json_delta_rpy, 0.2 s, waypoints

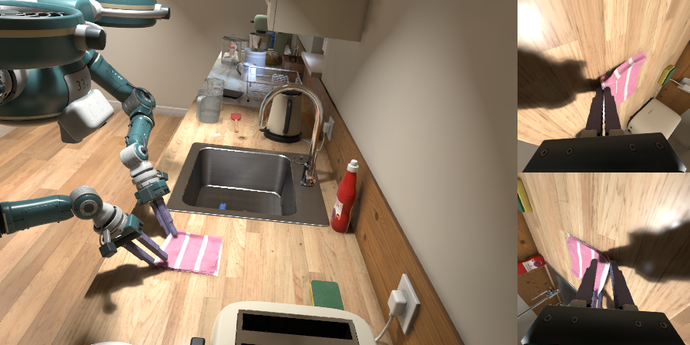R 351 -162 936, 59 24 -77, -79 0 -61, 24. L 361 -47 933, 53 -41 -74, 81 -1 59, 3. Camera 535 -920 1576, 4 89 -45, 99 1 11

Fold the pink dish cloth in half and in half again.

{"right": {"position": {"x": -0.5, "y": 0.5, "z": 2.9}, "rotation": {"roll": 0.0, "pitch": 9.3, "yaw": 0.0}, "grip": 0.33}, "left": {"position": {"x": 0.1, "y": -0.1, "z": 0.0}, "grip": 0.00}}
